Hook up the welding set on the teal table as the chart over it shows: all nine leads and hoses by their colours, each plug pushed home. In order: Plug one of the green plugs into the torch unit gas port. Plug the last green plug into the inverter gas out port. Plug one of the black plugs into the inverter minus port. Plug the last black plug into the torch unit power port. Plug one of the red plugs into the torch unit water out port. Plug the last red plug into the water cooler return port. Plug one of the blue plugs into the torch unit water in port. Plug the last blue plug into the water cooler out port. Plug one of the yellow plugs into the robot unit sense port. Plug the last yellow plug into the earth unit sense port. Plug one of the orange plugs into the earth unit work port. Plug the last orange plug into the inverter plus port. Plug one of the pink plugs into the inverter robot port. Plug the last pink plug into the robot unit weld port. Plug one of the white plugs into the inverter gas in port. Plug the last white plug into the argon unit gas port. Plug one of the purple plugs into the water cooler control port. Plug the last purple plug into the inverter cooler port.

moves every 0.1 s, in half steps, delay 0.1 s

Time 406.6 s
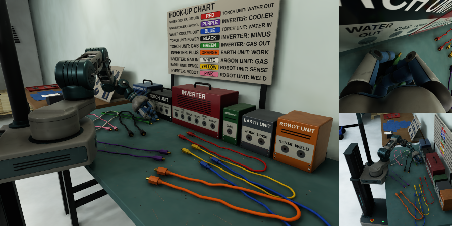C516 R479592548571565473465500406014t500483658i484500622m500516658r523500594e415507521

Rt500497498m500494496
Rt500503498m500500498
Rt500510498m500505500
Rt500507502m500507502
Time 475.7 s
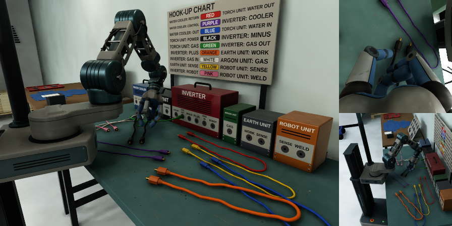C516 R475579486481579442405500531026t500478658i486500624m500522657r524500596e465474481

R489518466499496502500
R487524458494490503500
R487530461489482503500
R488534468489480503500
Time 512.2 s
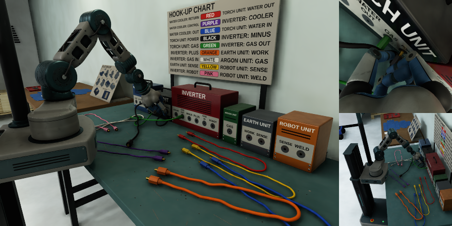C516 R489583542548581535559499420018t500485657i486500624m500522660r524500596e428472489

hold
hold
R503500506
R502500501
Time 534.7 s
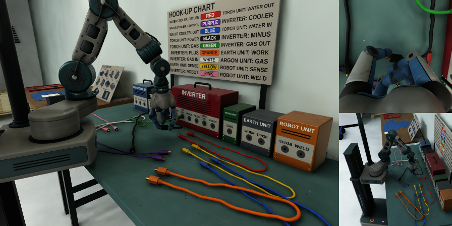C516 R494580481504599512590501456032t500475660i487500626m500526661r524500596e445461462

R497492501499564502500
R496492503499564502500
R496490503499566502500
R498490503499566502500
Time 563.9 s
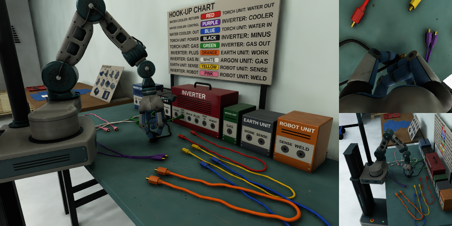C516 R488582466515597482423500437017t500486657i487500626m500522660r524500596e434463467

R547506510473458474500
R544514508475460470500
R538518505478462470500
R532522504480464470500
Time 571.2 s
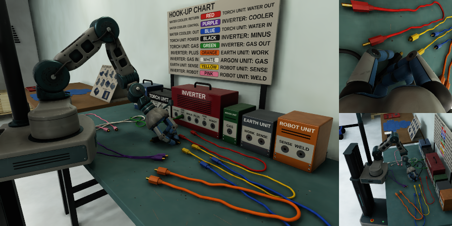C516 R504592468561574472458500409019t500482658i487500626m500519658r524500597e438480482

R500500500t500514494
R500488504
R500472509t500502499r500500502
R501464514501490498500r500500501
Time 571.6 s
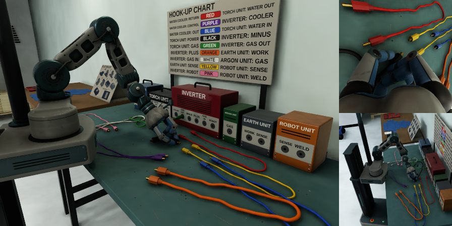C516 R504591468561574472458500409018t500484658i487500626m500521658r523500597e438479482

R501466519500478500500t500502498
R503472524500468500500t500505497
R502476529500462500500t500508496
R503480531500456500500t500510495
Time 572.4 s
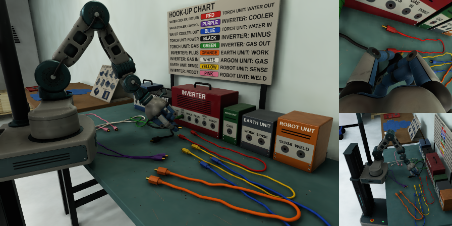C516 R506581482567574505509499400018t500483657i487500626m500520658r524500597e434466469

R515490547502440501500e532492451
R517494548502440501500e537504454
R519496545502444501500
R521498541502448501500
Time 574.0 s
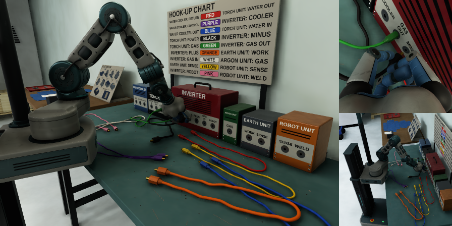C516 R516581505541574553579500439018t500483657i487500626m500521658r524500597e455473459

R507498508501508498500
hold
R501500503500502500500
hold
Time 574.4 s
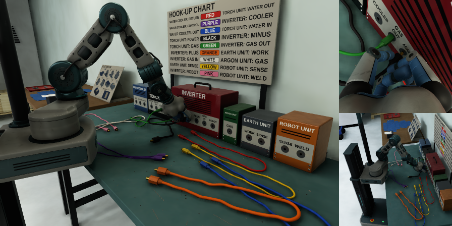C516 R517581506544573552576500435018t500483657i487500626m500521658r524500597e454473461

hold
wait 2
R502500501
R505500503
R507500504
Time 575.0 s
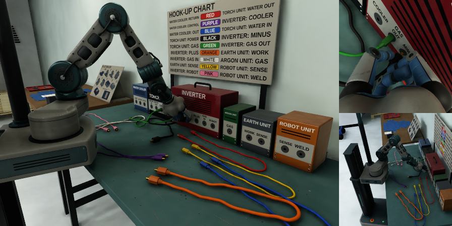C516 R517581507544573551576500435018t500483657i487500626m500521658r524500597e454473461

R505500503
hold
hold
hold
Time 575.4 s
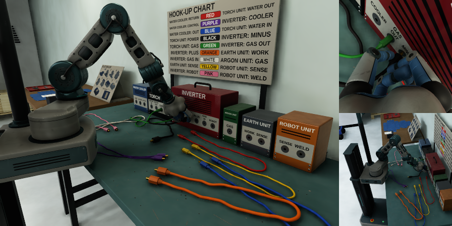C516 R518581507544573551576500435018t500483657i487500626m500521658r523500597e455473461

hold
hold
R502498501
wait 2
R504498505
R505498507
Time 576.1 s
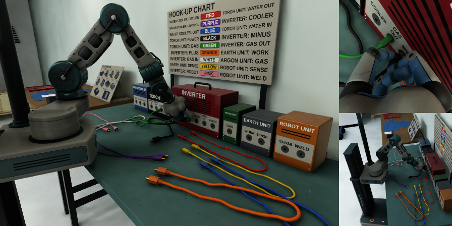C516 R518581507544574551576500435018t500483657i487500626m500520658r523500597e455473461

R507498508t500501501
R507498508t500502501
R507498508
R505498507t500507498i499500499
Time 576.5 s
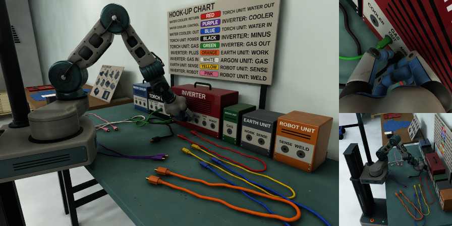C516 R520581508544573551576500435019t500481660i487500626m500519657r523500596e455473462

Rt500510496i499500499
Rt500512494
hold
hold
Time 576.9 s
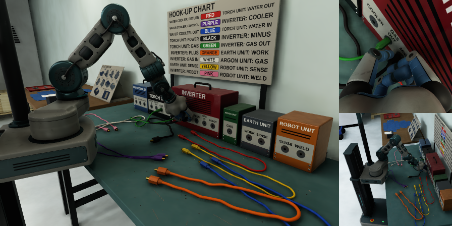C516 R520581509544574551576500435018t500483659i487500626m500520658r523500596e455473462

hold
Rt500493498m500504500
Rm500505500
Rt500493498m500506500
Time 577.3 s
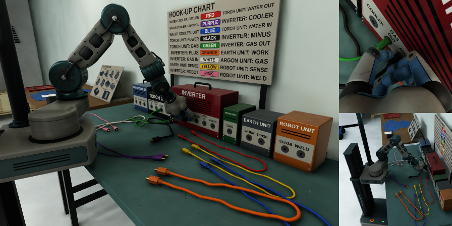C516 R520580509545573551576500435025t500479657i487500626m500523658r523500596e455473462

R500502500t500493501i500500499m500503500
Rt500498502m500499500
Rt500501501m500497500
Rt500504500i499500500
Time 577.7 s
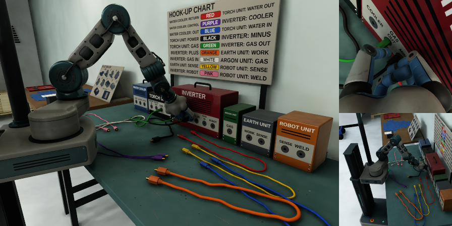C516 R520581509544573552576500435031t500474658i487500626m500524658r524500596e456473462

hold
hold
Rt500501500
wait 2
R491496495499506502500
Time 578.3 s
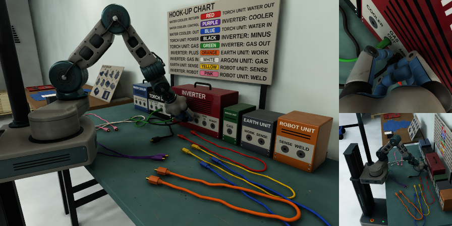C516 R520581509544573552576500435026t500478658i487500627m500523658r524500597e456473462

R485494490498512503500
R479496488494520506500
R481502489494522506500
R484510491497518501500
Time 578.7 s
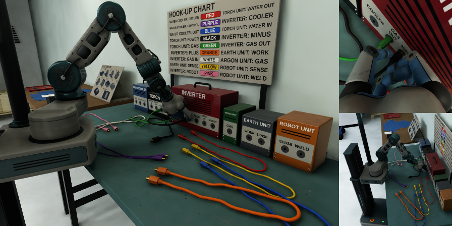C516 R517580507547576545569501427026t500478658i487500627m500523658r524500597e452471464

R488512493503512495500
hold
hold
hold
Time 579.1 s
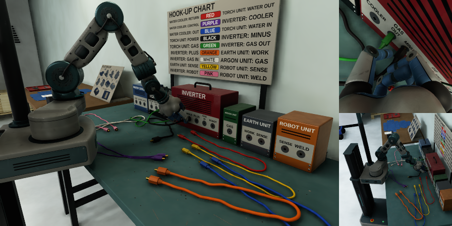C516 R515582506551575542563500423026t500478658i487500627m500523658r524500597e449471465

hold
Rt500508501m500492498
Rm500489496
Rt500509500m500489496
Rt500509498m500488494
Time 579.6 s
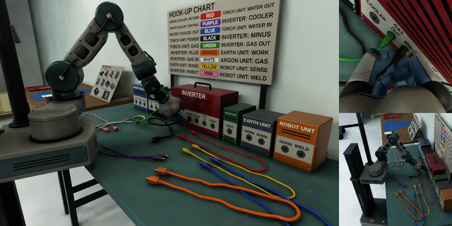C516 R515582506551575542563500423017t500483659i487500627m500519657r524500597e449471465

R500500500t500513495m500488494
Rt500517493
Rt500518490
Rt500515491
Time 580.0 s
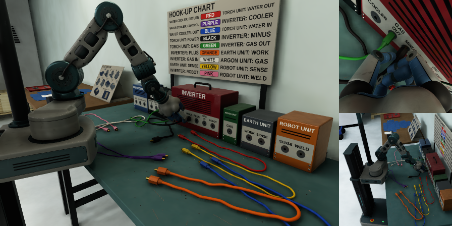C516 R514582505551575542563500423008t500490658i487500627m500516656r524500597e449471465

Rt500511492
hold
hold
hold
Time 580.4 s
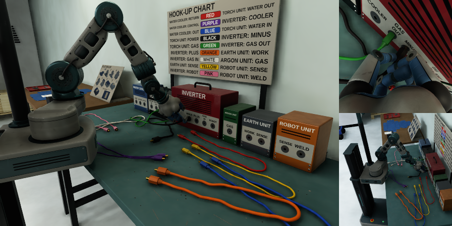C516 R515582506551575542563500423008t500491656i487500627m500518656r524500597e449471465

R505498503
R507500504
R509498505
R512498507
R513498510
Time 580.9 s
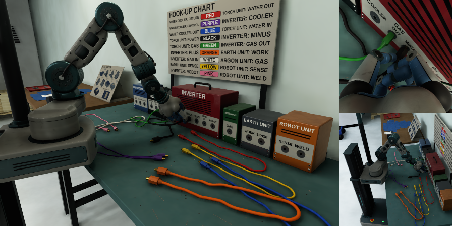C516 R515582506551575542563500423007t500491656i487500627m500518656r524500597e449471465

R515498510
R515496510
R517496511
hold
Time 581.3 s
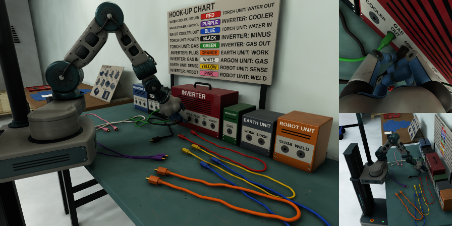C516 R516582506551575542563500423007t500492655i487500627m500518656r524500597e450471466

R511500509501500498500
hold
hold
R506500501
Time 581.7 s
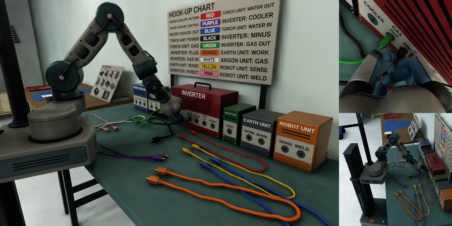C516 R516582507551575542563500422007t500492655i487500627m500518656r524500597e450471466

R502500497
R500500496
hold
hold
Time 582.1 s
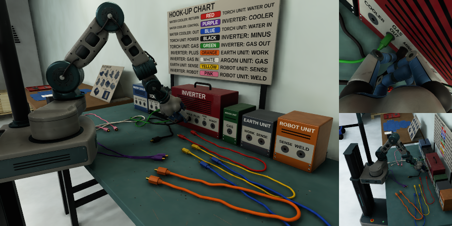C516 R516582506552574542563500423007t500492655i487500627m500518656r524500597e449471466

Rt500492499m500506500
hold
Rt500492499m500505499
Rt500490501m500504500
Rt500494502m500500501
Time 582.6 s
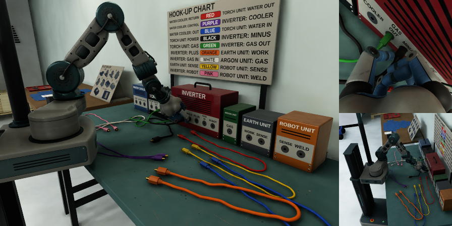C516 R516582506552574542563500422023t500481654i487500627m500523656r524500597e450471465

Rt500497503
hold
Rt500500501m500499501
hold
hold
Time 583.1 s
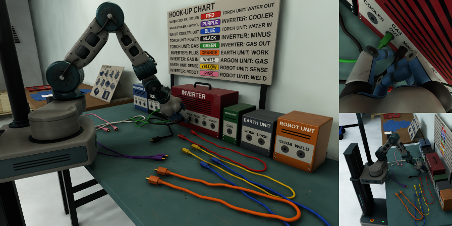C516 R516582506552574542563500423026t500478657i487500627m500523657r524500597e450471465

R488486489499498502500
R477474480498494503500
R479476479494482506500
R491486488490470510500
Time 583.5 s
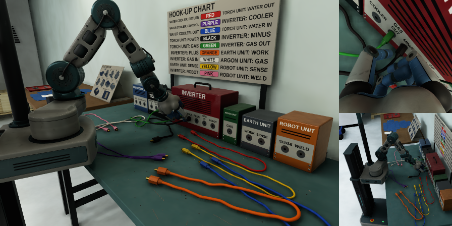C516 R513578503549576543566500425025t500478657i487500627m500522658r524500597e447468464

R499492493485462515500e508498486
R499492493483456514500e518500487
R496490491482452513500e523500492
R498490492480450512500
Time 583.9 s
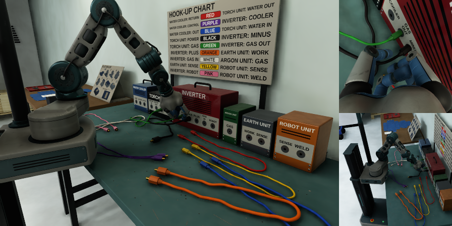C516 R511576501527585545586499449025t500478657i487500627m500522658r524500597e450467460

R497490494478444511500
R495490493477440508500
R494490490478438506500
R491490491477438504500
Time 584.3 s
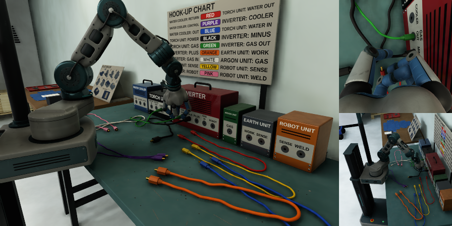C516 R510575500507592539599499483025t500478657i487500627m500522658r524500597e454467460

R490490492479438500500
R490490492480436498500
R490490490484436496500
R488490489485436494500
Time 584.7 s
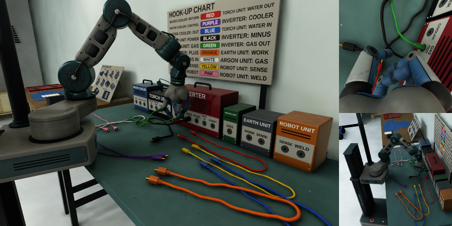C516 R507572497492597524594499534025t500478657i487500627m500522658r524500597e457468464

R485490490486436492500
R485488490488436493500
R483490489490436492500e478500515
R483490486492434493500
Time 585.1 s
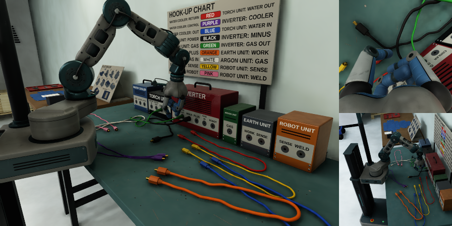C516 R504570495489599512573499569025t500478657i487500627m500522658r524500597e455467466

R479490484494434494500
R482492483495434493500
R481492480497434494500
R477492480497434494500
